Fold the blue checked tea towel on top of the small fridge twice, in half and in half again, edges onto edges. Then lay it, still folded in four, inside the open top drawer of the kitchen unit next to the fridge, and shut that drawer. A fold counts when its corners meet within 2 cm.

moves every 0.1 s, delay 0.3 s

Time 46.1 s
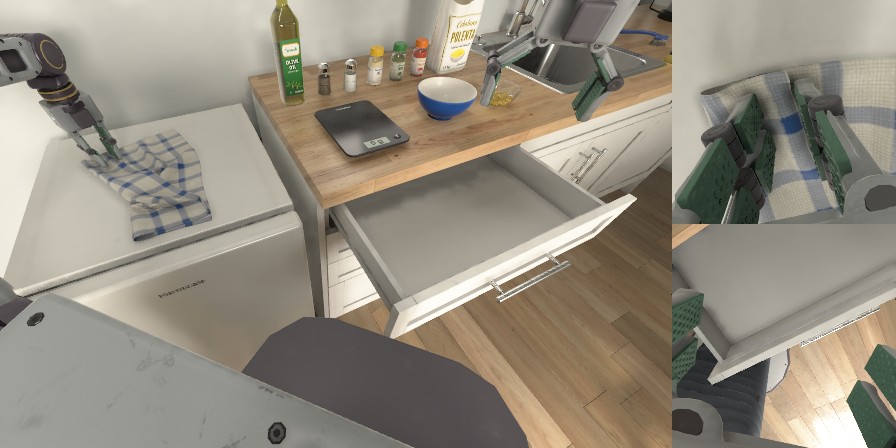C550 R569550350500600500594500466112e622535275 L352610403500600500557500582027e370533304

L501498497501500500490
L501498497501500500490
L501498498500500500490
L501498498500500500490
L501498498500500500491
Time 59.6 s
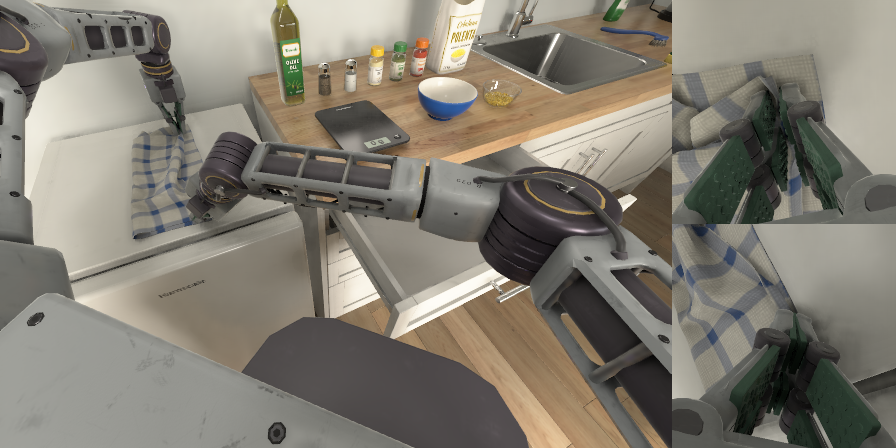C550 R430610353444577532567564462000e556560300 L387608434485599505583509556008e402529332

hold
R501499499
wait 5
L498489496
L495479495499500499500
L493474493499500498500
L493475492
L492476490499500499500
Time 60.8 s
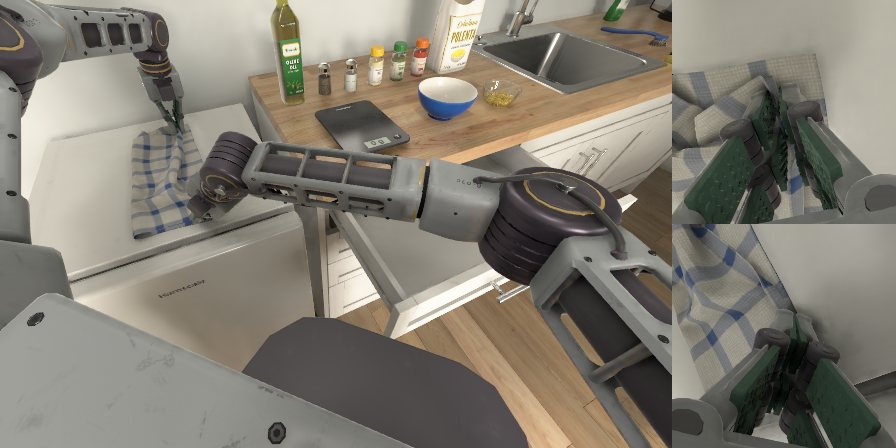C550 R430610353444577532566564462000e557560300 L387606434486599505583509555008e401529331

L491477488499500499500
L489479486499500499500
L487480486499500498500
L486483485498500498500
L486486484
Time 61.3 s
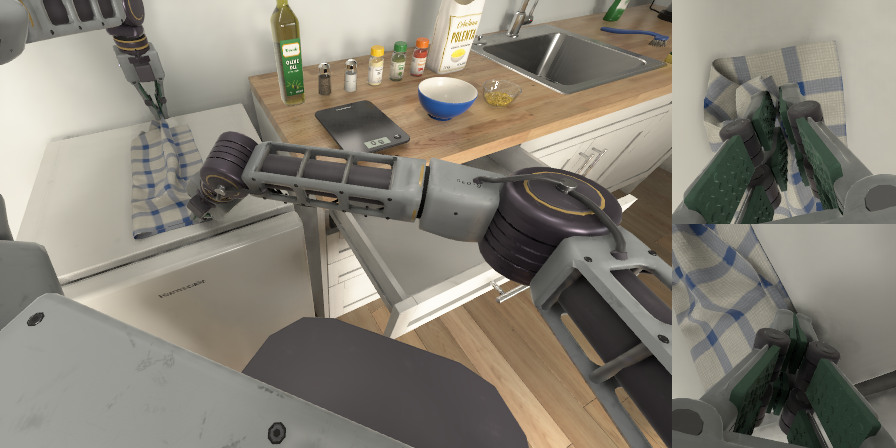C550 R430610353444577532567564462000e557560300 L382594430488599503583508555007e397524327

L487487484499500499500
L488489485
L492493490
hold
hold
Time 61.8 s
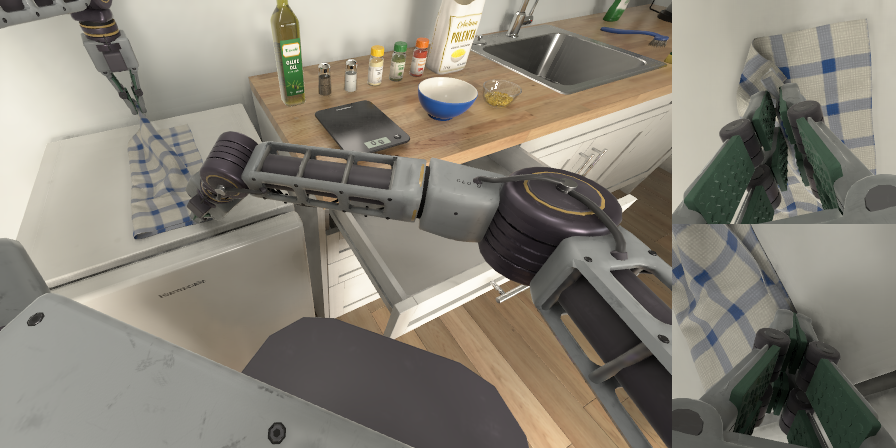C550 R430610353444577532567564462000e557560300 L374586422492600501583506555007e390521321

L502498498
hold
L501494498500501500500
L503487500500501501500
L507487504500501502500
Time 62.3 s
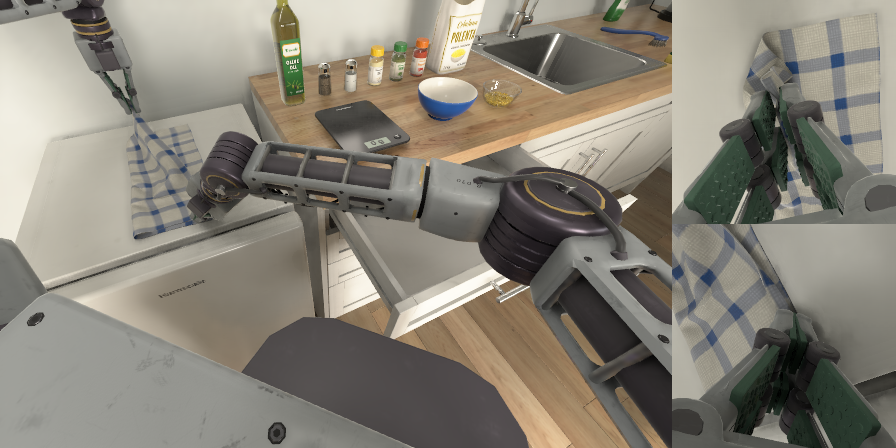C550 R430610353444577532566564462000e557560300 L373585421491600501583507555007e388521319

L511497509501501502500
L513507513501501502500
L514512513500502502500
L514513511
L513515510501501501500
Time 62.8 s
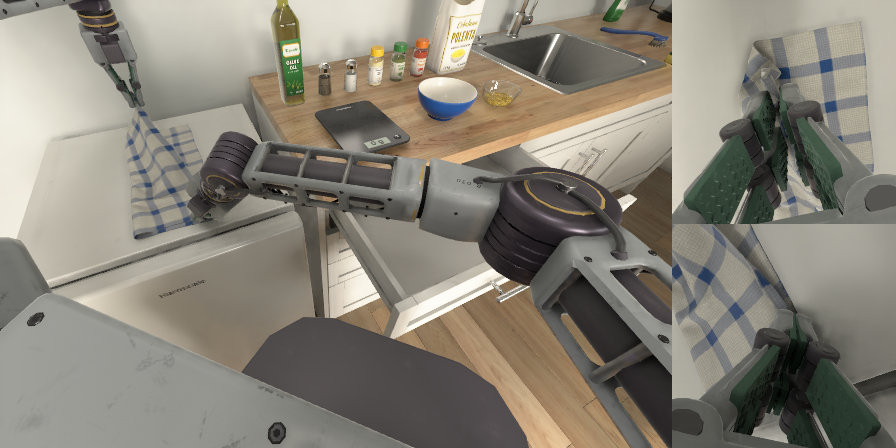C550 R430610354444577532567564462000e557560300 L376583425489599502584508554007e391520322

L513516509502501502500
L513517507
L513517506501501501500
L512519505501502501500
L510518503501501501500
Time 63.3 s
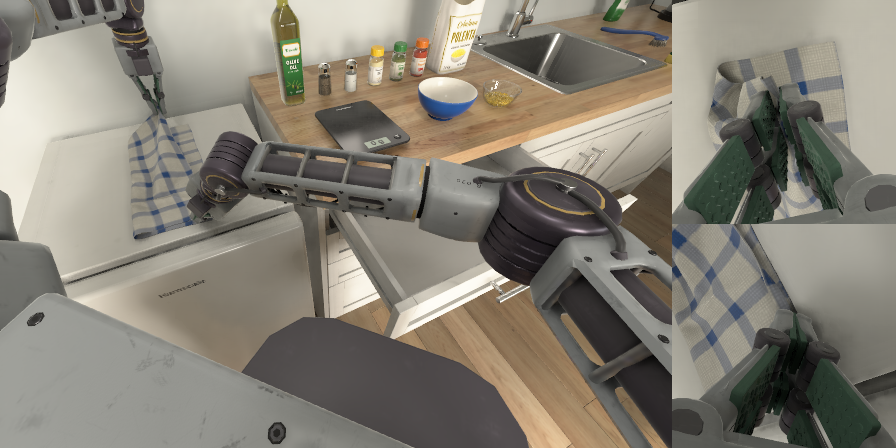C550 R430610353444577532567564462000e557560300 L383592432486599503585510552007e399524328

L509517501501501501500
L508515500501501501500
L507515499
L505513498
L503505498
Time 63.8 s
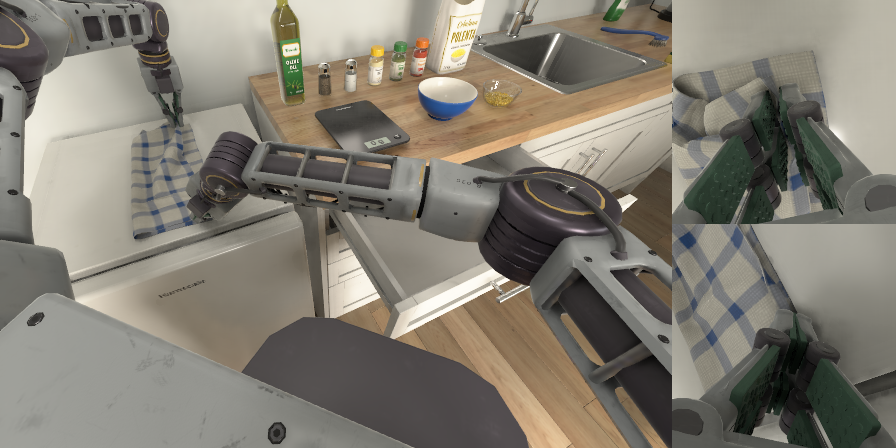C550 R430610353444577532567564462000e557560300 L388603434485599504586512550007e403529332

hold
hold
hold
L501500499
L503501499
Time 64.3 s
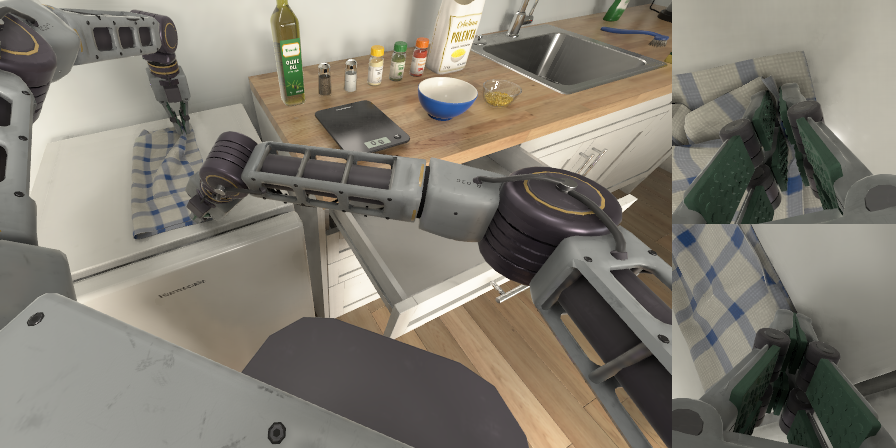C550 R430610353444577532567564462000e557560300 L390608435484599504586512550007e403530333

L503501499
hold
hold
hold
hold
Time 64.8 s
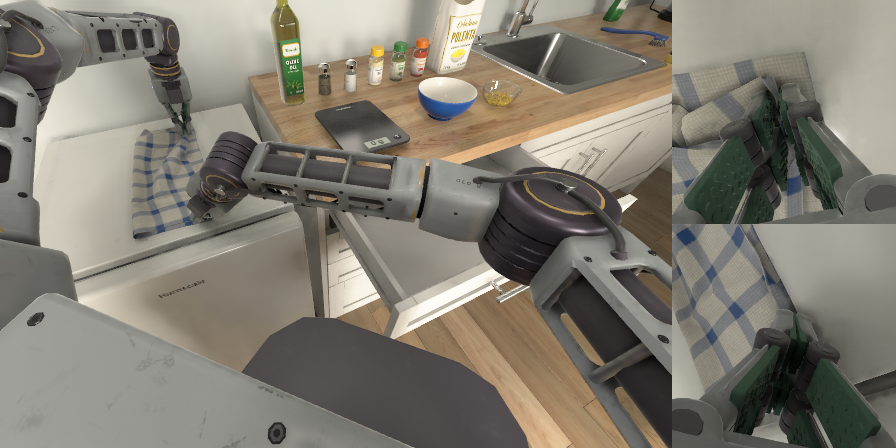C550 R430610353444577532567564462000e556560300 L391609435484599504586512550007e404531333

L501499497
hold
L501499498
L501499498
L501500498
L501501498
L501502498
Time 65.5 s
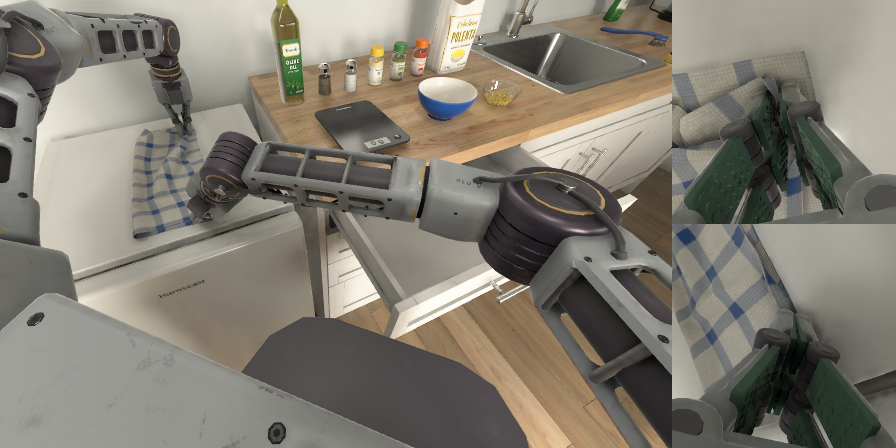C550 R430610353444577532567564462000e557560300 L391610435484599504586512550007e404531333

L501498498
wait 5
L500499498
hold
hold
hold
hold
